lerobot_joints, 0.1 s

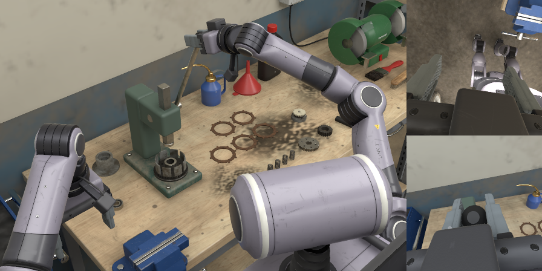R joints 132 33 -101 66 -105 55 -139, 664 -260 494, 95 0 -31, 0 -100 0, 33. L joints 144 41 -104 85 130 -115 48, 376 251 376, 0 0 -100, 0 -100 0, 94. Torso joints 381. Camera -240 466 1049, 62 -51 -60, -65 -76 -3
{"right_j1.pos": 131.7, "right_j2.pos": 33.0, "right_j3.pos": -101.4, "right_j4.pos": 66.3, "right_j5.pos": -105.1, "right_j6.pos": 55.0, "right_j7.pos": -139.1, "right_grip.pos": 35, "left_j1.pos": 143.9, "left_j2.pos": 40.9, "left_j3.pos": -103.8, "left_j4.pos": 84.9, "left_j5.pos": 129.6, "left_j6.pos": -115.1, "left_j7.pos": 48.1, "left_grip.pos": 100, "t1.pos": 380.6}

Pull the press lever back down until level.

{"right_j1.pos": 131.7, "right_j2.pos": 32.9, "right_j3.pos": -101.5, "right_j4.pos": 66.6, "right_j5.pos": -105.3, "right_j6.pos": 55.0, "right_j7.pos": -138.6, "right_grip.pos": 20, "left_j1.pos": 143.9, "left_j2.pos": 41.0, "left_j3.pos": -103.8, "left_j4.pos": 84.9, "left_j5.pos": 129.6, "left_j6.pos": -115.1, "left_j7.pos": 48.0, "left_grip.pos": 100, "t1.pos": 380.6}
